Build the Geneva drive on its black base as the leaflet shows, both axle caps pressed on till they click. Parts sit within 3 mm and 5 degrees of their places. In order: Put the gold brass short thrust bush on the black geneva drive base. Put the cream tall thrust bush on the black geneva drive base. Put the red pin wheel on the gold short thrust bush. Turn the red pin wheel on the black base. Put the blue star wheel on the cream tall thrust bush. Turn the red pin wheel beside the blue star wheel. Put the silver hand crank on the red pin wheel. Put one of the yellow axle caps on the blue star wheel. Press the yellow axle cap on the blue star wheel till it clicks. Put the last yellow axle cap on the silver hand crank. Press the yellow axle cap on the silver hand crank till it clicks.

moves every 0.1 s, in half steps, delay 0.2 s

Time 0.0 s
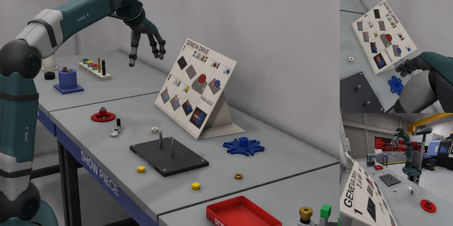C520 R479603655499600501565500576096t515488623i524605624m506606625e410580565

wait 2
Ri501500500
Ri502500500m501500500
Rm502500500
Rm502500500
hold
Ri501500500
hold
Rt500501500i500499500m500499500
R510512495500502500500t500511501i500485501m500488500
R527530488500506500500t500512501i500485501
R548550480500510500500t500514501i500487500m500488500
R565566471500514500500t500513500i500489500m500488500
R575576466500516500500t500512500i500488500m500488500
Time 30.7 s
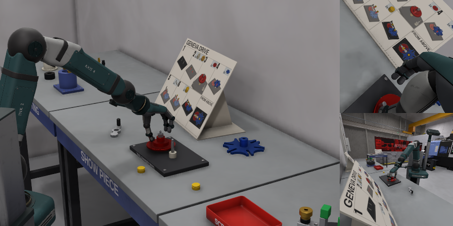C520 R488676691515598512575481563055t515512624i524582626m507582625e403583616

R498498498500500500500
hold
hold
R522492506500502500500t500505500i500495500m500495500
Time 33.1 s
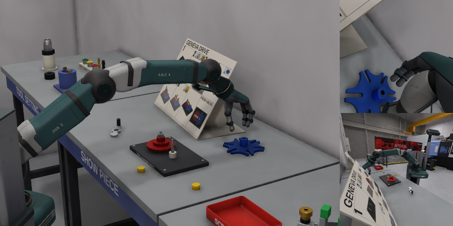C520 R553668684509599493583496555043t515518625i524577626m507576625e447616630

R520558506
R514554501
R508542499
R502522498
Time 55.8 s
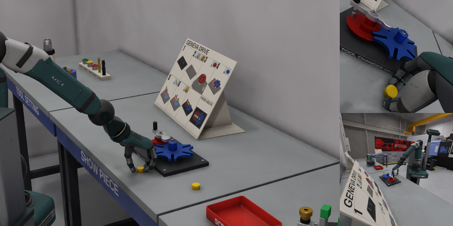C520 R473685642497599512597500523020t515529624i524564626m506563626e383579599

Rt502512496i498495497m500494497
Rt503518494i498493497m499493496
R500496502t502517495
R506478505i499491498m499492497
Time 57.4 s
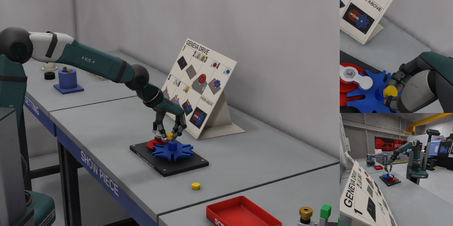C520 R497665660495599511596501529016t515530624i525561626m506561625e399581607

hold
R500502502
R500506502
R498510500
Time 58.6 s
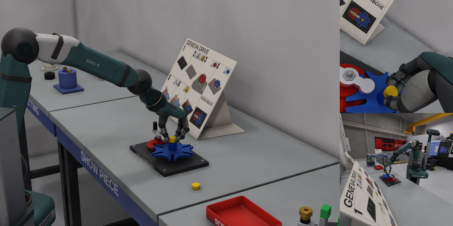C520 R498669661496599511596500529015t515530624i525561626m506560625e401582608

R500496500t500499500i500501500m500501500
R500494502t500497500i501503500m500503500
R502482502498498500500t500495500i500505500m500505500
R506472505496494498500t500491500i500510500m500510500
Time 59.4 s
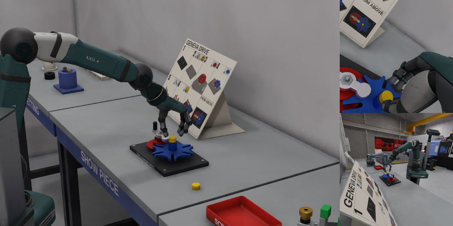C520 R500664662498600509594499534034t515522624i524571625m506570625e401582608

R513508507494490495500
R508514503498496498500
R502518500498498498500
R500520500
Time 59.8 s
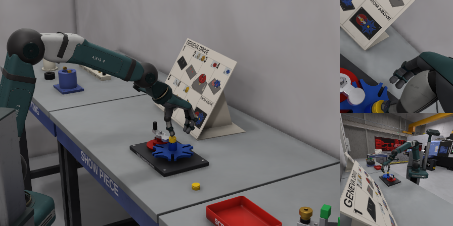C520 R504664665503600502590497544035t515522624i524572625m506572625e404583610

R500520500500500500500
hold
Rt500500501
Rt500500501
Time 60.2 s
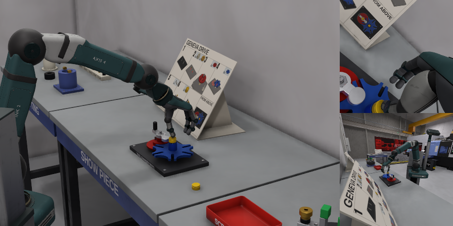C520 R504665665503600502589496545034t515522624i524572625m506572625e405583610

R502514498t500497501i500503500m500503500
R503498490t501496501
R504482478500504500500
R507484446500512500500t500496501
R509496414500518500500t500499500
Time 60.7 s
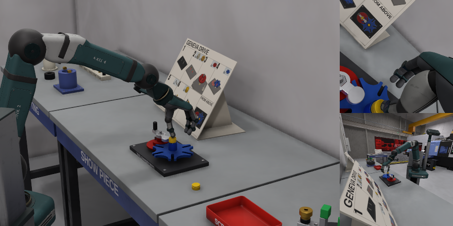C520 R505665664503600501589497545039t515520625i524574625m506574625e405583610

R513512395500522500500
R513518391498522502500t500501499
R514518389498524502500
R514518387498524504500
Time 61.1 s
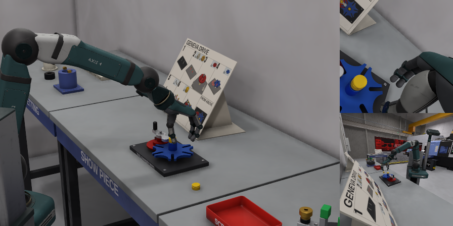C520 R506665647502600501594497533041t515519625i524575625m506575625e402582606

R514518387498524504500
R513518393498522502500
R510516409498520502500
R508512426500516502500
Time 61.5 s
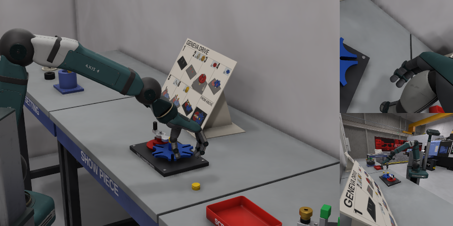C520 R509668626500600500599500517040t516519624i524575625m506575625e401581603

R506506454
hold
hold
hold
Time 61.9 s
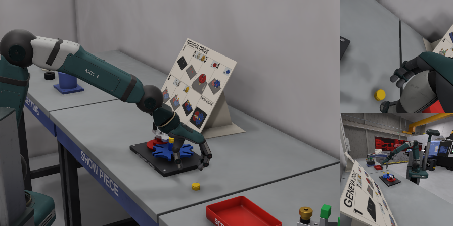C520 R510671614499600500600501508040t516519624i524575625m506575625e402581601

R500500498500500500500
hold
R502508500
R510524501
R516544501
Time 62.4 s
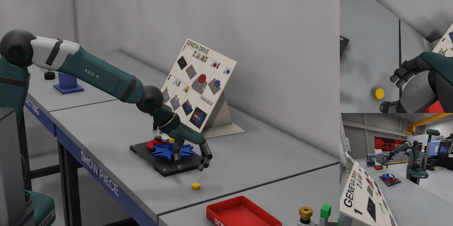C520 R510671613499600500600501508040t516519624i524575625m506575625e402581601

R518556502
R514558501
R508550501
R502534500
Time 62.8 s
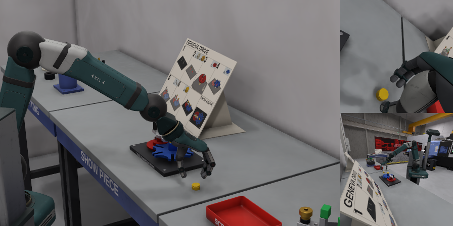C520 R513678613499600500600501508040t516519624i524575625m506575625e408583601

hold
hold
hold
Rt500511500i500488500m500488500
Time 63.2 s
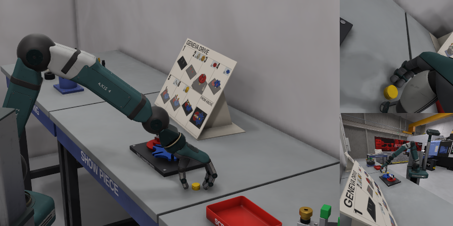C520 R514686613499600500600501508040t516519624i524575625m506575625e412584602

hold
Rt500511500i500487500m500488500
Rt500510500i500494500
Rt500498500i500499500
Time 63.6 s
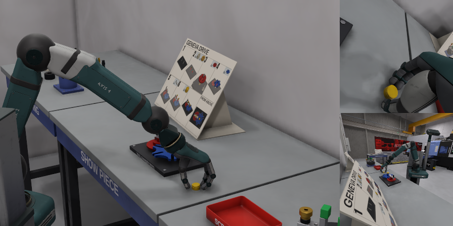C520 R514685613499600500600501508024t516527624i524566626m506566626e412584602

Rt500504498i499497498m500497498
Rt501511496i499493497m500494497
Rt501517494i499492497m500493496
R497494510500498500500m500494497
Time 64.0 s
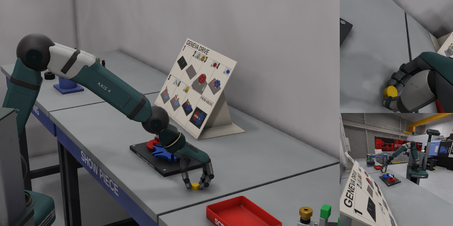C520 R514685613499600500600501508019t515528625i524562626m506562626e412584602

R491482529500494500500t501516495i498492498m499493497
R484468551500488500500
R478458570500484500500t501515496
R473452584500480500500
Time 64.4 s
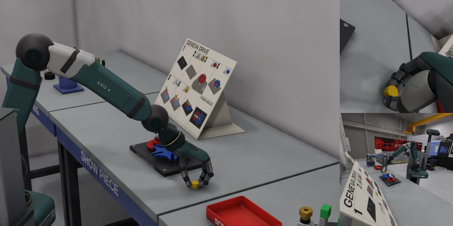C520 R513684616499600500600501510016t516530623i524561625m506561625e411584602

R470448590500480500500
R466448591500480500500
R464448593500480500500
R462448593500478500500
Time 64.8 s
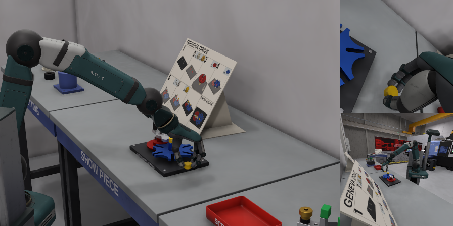C520 R508675631500600499597500523016t516530624i524561625m506561625e404582604

R462448593500478502500
R460460595502478502500
R457478601502478500500
R455498603502476500500
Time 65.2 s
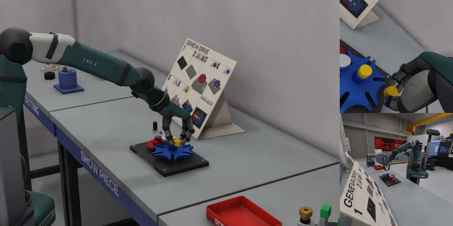C520 R501664649500600499593500537016t516530624i524561625m506561625e398581605

R459512601500478500500
R466518591500480502500
R473518578502484500500
R479512554502490500500
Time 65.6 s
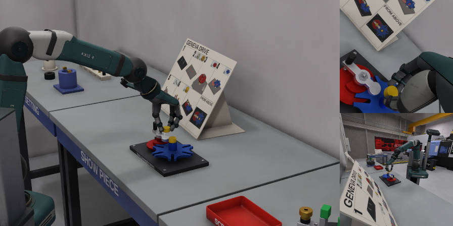C520 R493662668500600499586500552016t516530624i524561625m506561625e398581608

R488506527
R495502510
hold
hold
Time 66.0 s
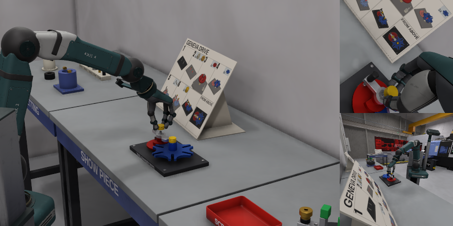C520 R489665679500600499581501558016t516530624i524561625m506561625e400582611

hold
R500504502
R500508502500498500500
R502514502
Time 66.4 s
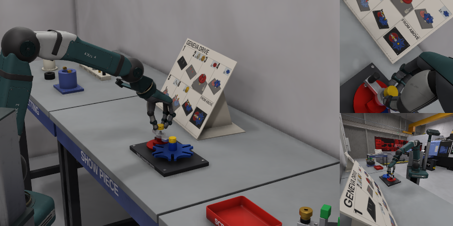C520 R489665679500600500581501558016t516530624i524561625m506561625e400582611

R502514500
R500516500
R500514500t500515495i499491497m501494498
R500512500
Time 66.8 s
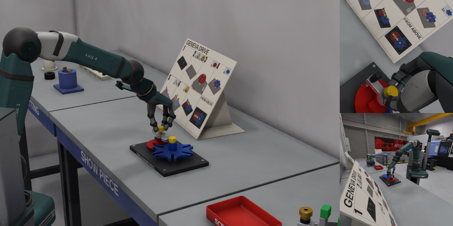C520 R489667680500600499581501559016t516530624i524561625m506561625e401582612

hold
hold
R500500500500500500500t501512497i499494498m499495498
Rt500504499i500498499m500498499
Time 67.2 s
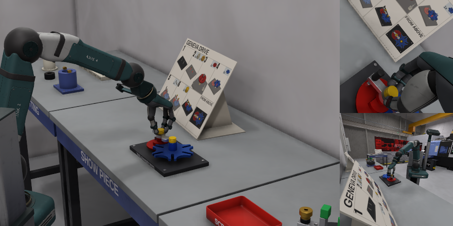C520 R489669680500600499581501559016t515530624i524561625m507561625e402582612

R500498500t500499500i500501500m500501500
R500494500t500497500i500503500m500503500
R504480502t500495500i500505500m500505500
R509468507502500498500t501492500i500510500m500510500
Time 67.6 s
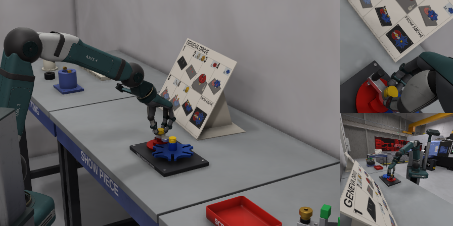C520 R489669680500600499581501559018t514529624i525561625m507562625e401582612

R523476514504500496500t501495500i499508500m500507500
R532494521505500494500t501498500
R527510516
R511514507502500498500
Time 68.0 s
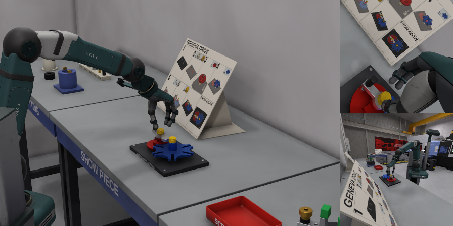C520 R491664681501600501581499558033t515522624i524570625m507571625e402582612

R502514500
R500520500
Rt499501501
hold
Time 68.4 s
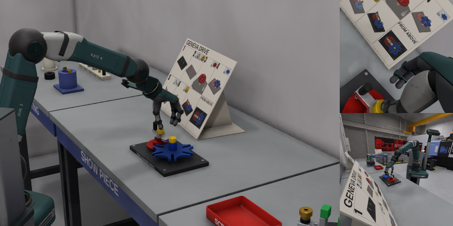C520 R494665683503600502581496558035t516522624i523572625m507571625e404583614

R502518500
hold
R502516500t500494500i500506500m500507500
R502498500t500492500i500508500m500508500
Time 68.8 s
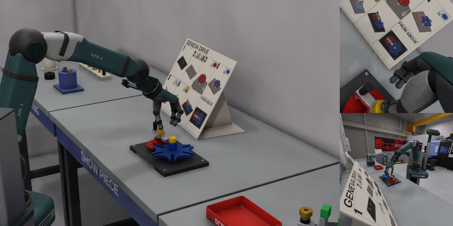C520 R494665683503600502581497558035t515522624i523572625m507571625e405583614

R500476496t500490500
R497446486502502496500
R494426471502504498500t500498500
R492430451500508500500t500501500
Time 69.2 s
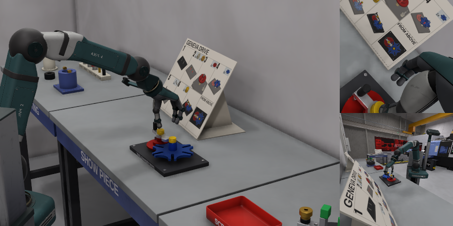C520 R494662683503600502581497558050t515514624i524579625m507579625e404583614

R490440433500510500500
R487448423500512500500
R486454425500512500500
R492462435498510500500
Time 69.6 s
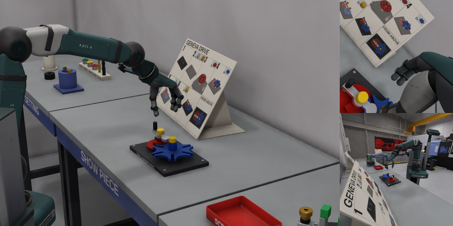C520 R492649672504600502585495553051t515514624i524579625m507579625e396581607

R495472447498508502500
R497486470
R501496488500502500500
hold
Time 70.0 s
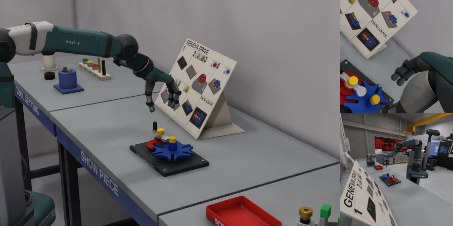C520 R490642660504600502588496547051t515514624i524579625m507579625e388580602

hold
hold
hold
hold
